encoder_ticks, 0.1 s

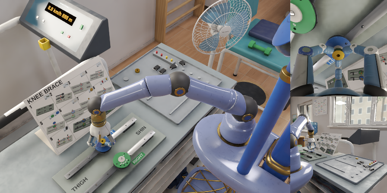R joints -44 55 3 57 -3 68 33, 489 439 61, 0 0 -100, 97 24 1, 24, tips 0 -21 132, 18 9 132, -17 9 132. Torso joints 538. Base. Camera -133 888 1138, 44 -53 -72, -76 -65 1
1547,2679,2086,2691,2014,2818,2426,24,0,-21,132,18,9,132,-17,9,132,538,0,0,2048

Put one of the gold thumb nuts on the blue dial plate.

1531,2676,2055,2696,2041,2816,2567,10,0,-18,130,13,6,130,-13,7,129,538,0,0,2048
